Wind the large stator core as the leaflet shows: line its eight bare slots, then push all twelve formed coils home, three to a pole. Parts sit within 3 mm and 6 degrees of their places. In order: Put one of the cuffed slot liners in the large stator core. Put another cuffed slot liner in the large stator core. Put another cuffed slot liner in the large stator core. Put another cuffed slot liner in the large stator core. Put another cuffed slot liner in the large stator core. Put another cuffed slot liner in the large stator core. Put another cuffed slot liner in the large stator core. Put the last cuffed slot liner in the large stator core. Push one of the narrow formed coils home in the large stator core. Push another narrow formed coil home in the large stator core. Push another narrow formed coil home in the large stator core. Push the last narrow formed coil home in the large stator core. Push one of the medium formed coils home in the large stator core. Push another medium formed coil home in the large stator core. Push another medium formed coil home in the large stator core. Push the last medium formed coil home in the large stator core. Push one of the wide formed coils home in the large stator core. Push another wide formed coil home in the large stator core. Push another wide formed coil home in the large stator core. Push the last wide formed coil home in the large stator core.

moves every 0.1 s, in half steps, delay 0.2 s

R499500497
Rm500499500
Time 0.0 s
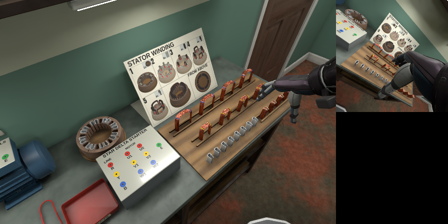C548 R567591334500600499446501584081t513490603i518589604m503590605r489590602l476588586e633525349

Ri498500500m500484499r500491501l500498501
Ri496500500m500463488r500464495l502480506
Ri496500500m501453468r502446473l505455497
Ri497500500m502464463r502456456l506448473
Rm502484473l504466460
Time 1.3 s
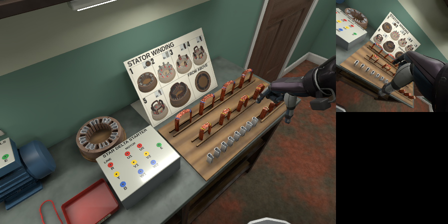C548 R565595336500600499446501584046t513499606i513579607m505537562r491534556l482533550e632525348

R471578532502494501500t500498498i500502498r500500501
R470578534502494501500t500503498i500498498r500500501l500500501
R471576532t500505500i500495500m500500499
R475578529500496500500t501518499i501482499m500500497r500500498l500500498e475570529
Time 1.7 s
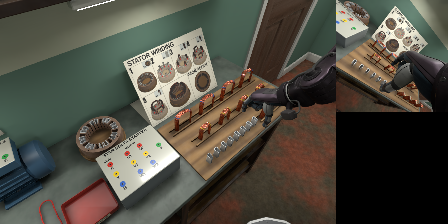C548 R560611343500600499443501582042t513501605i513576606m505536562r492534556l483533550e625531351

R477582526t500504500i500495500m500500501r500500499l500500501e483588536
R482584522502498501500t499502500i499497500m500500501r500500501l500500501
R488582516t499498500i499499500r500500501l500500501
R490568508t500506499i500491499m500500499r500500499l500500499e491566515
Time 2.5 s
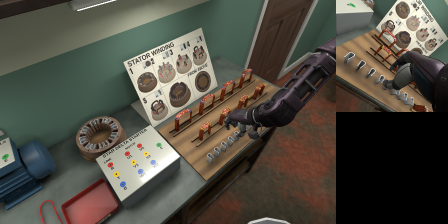C548 R553641352501600500441501580020t513516604i513559605m505537562r492534555l482533549e617560360

hold
Ri500501500
hold
hold
R498498496
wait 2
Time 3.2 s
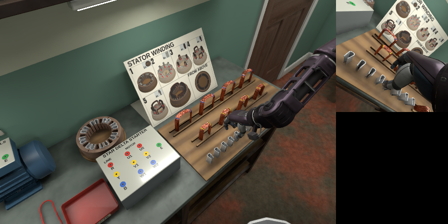C548 R553641352500600500441501580024t512514605i513565605m505537563r492534556l482533550e617561360

R500500496
R502508497500498500500
R504518498
R505526499
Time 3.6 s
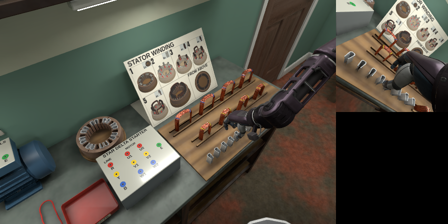C548 R553641352500600500440500580024t512514605i513565605m505537563r492534556l482533550e616561360

R505532499
R504536498
R502536497e507544509
R500528496
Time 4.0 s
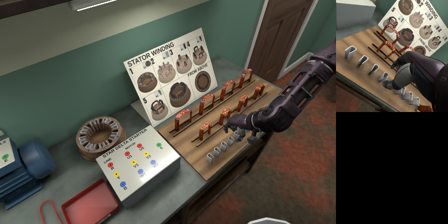C548 R554646352500600500440501580024t512514605i513565605m505537563r492534556l482533550e616565361

R499518497500500500500
R499510497
hold
hold
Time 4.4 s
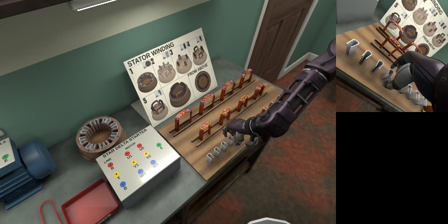C548 R554653352501600499440501580024t512514605i513565605m505537563r492534556l482533550e617572362

R501498498
Rt500501500i500499500
R500500500t500506500i500495500m500500499r500500499l501500499
R500502500t500503500i500497500m500500499r500501500l501500500
Rt500505500i500496500r500500499l500500499
Rt500499500i499500500m500500501r500500501l500500501
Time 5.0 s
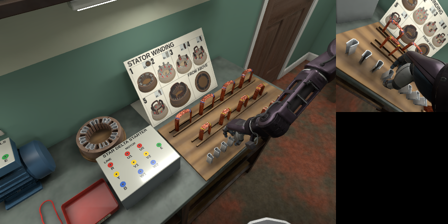C548 R554653352501600499440501580020t513516605i513562605m505537562r492534555l482533550e617572362

Rt500504500i500496500m500500501l500500501
Rt500505500i500495500l500500501
Rt500505500
Rt500505500i500495500r500500499l500500499
Rt500504500i500495500
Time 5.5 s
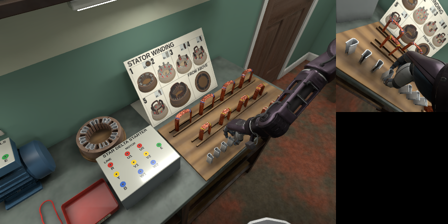C548 R554653352501600499440501580017t513519605i513560605m505536562r492534556l482533551e617573362

Rt500504500i500495500
Rt500502499i500498499
Rt500507498i501494498m500500498r500500499l500500499
Rt501510497i502490497m500500497r500500497l501500498
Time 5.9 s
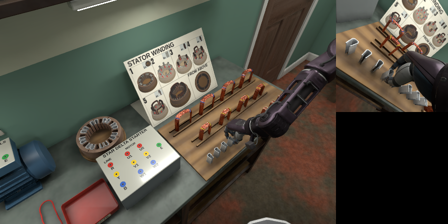C548 R554653352501600499440501580009t513524605i513555606m505536562r492534555l482533550e617573362

Ri501491498
Rm500500497l501501498
Ri501494498m500500497r500500498l501500498
Rr500500498l500500498
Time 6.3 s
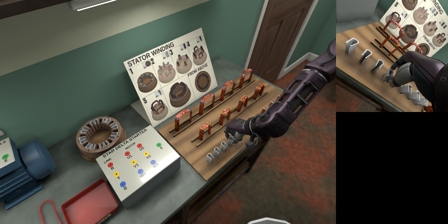C548 R554653352501600499440501580004t512527604i514550605m505537560r492534553l482533549e617573362

R499498497t502510497m500500497r500500498l500500498
R499490497
R501480498m500500497r500500498l500500498
R500470500
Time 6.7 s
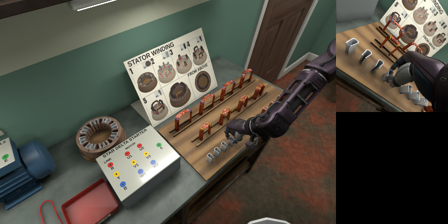C548 R554653352501600499440501580004t512526604i514549604m505537557r492533551l482533546e617572362

R498462499
R499458497t502509498m500501498r500501499l500501499
R500460496e507466500
R499464497
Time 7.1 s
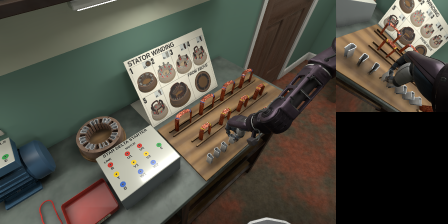C548 R554648352501600499440501580004t512527604i514550604m505537554r492533549l482533544e618569362

R498466499
R498472499r499501499l500501499
R499480497
R499488497
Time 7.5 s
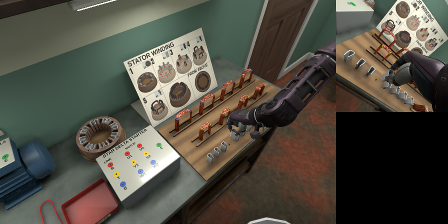C548 R554640352500600500440501580004t512527604i514550604m505538552r492534548l482534543e620563362

hold
hold
Rt503509497i500495499r500501499
hold
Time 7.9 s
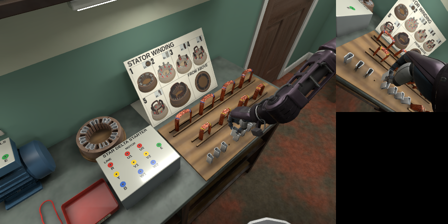C548 R554637352501600499440501580004t512527604i514550604m505538552r491535547l482535543e620561362

R499490497e500488500
R499472497e500470500
R499458497e502458501
R499450497i501493498e502452501
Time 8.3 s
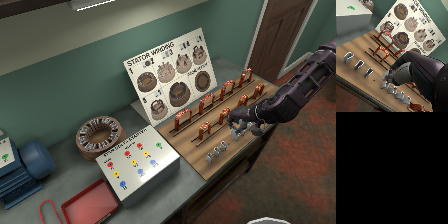C548 R554636352501600499440501580004t514528604i513551605m506538552r491536547l482535542e620560362

R499452497e502452501
R499458497e500458500
R499474497e497472501
hold
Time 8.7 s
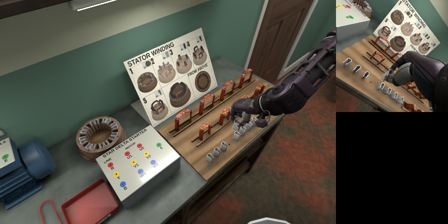C548 R554628352501600499440501580004t514528604i513551605m506538552r491536547l482535542e620550362

hold
hold
hold
Rt500508498i501492498
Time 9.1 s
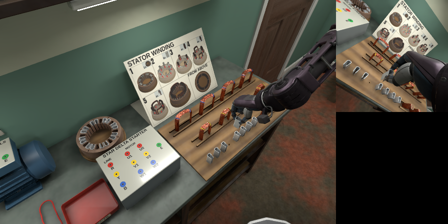C548 R554623352501600499440501580004t514528604i513551605m506538552r491536547l482535542e620547362

B501501501
B504506505
B509514511
B514522517
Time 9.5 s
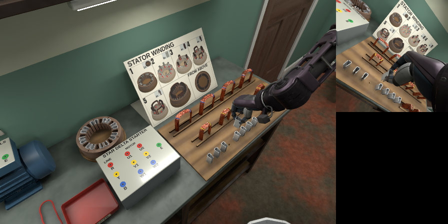C548 R554623352500600499440501580004t513527604i513550605m506538552r491536547l482535542e620547362

B519529522
B523536528
B526543533
B529548537
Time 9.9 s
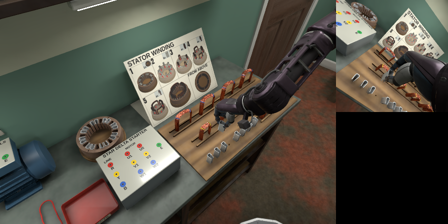C548 R536623348501600499435501576004t513527604i513550605m506538552r491536547l482535542e604547362

B532552540
B534556543
Rt503509497i501494498 B536559545
B536561546
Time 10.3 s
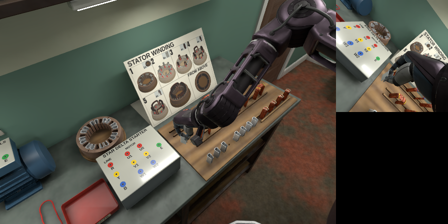C548 R502623336501600499427501568004t512527604i513550605m506538552r491536547l482535542e570547358

B537562547
Rt501509498i501493498 B536560546
B535558545
B533555543
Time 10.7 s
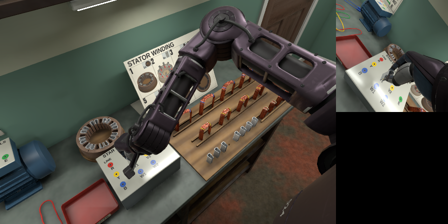C548 R466623319501600500419501559003t515528604i513550605m506538552r491536547l482535542e527547347

B532552541
Rt499509497 B529547537
B526542532
B522536527
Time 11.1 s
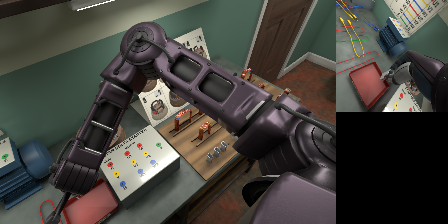C548 R428623294501600500412501547003t515528605i513550605m506538552r491536547l482535542e488547333

B518528522
B513520516
B509513510
hold
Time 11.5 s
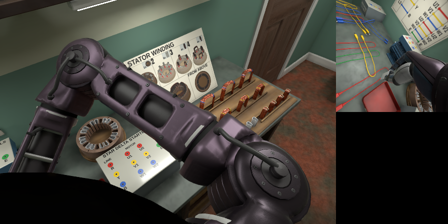C548 R409623278501600500409501540003t514528604i513550605m506538552r491536547l482535542e464547320

hold
hold
hold
hold
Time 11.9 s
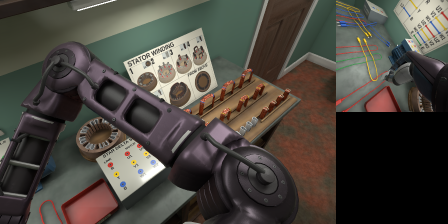C548 R406623276501600500408501539003t514528604i513550605m506538552r491536547l482535542e458547317

Rt498509497i501492497
hold
hold
hold
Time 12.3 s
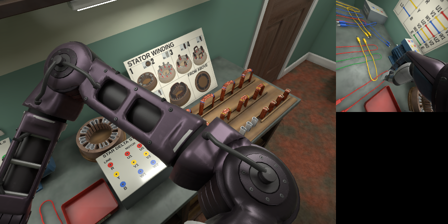C548 R406623276501600500408501539003t513528604i513550605m506538552r491536547l482535542e459547317

hold
R503500518t501508497i501493498
R506500544500502500500t501508498i501494499m500500501
R508502568500504500500t501507498i501495499r500500501l500500501
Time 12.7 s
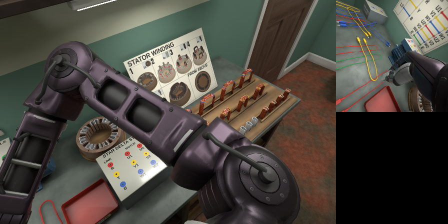C548 R406623276501600500408501539003t512528604i513549605m506538552r491536547l482535542e458547317

R509502585500504500500m500500502e547496547
R510500592500504500500t500506498r500500502
R509500594500504500500i500495498m500500502l501499501
R508500591502504501500l501499501e558516547
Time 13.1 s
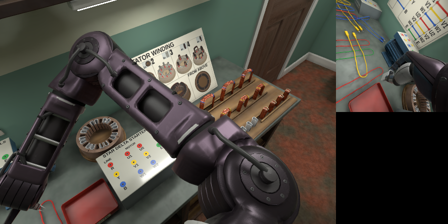C548 R408624289501600500409501541003t513528604i513550605m506538553r491536547l481535543e466547325

R508502591502504501500r500499501
R507502593500504500500i501496499l500500501
R507502593500504500500e553518532
R508502591502504501500m500499501
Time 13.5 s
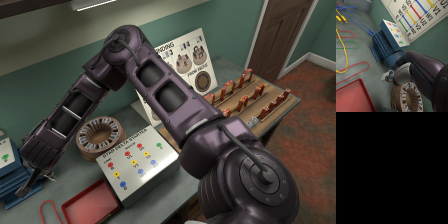C548 R410624312501600500410501544003t513527604i513549605m506538555r492535549l482534544e478549335

R510504592502504501500t500505499
R509502594500504500500
R509502594500504500500
R508502596502506501500e529518513
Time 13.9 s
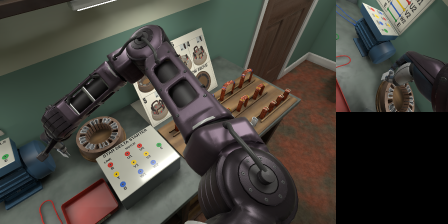C548 R411625332501600500411501546003t513528604i514550605m506537556r492535549l482534545e488552341

R508502596
R508502596500504500500
R506504590500504500500
R506522579
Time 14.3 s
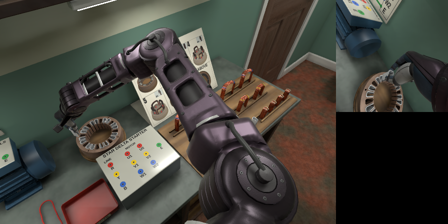C548 R413626351501600500413501549003t513527605i514550605m506537556r492535549l482534545e494555343

R507540562
R505538545
R503526530
R501512514
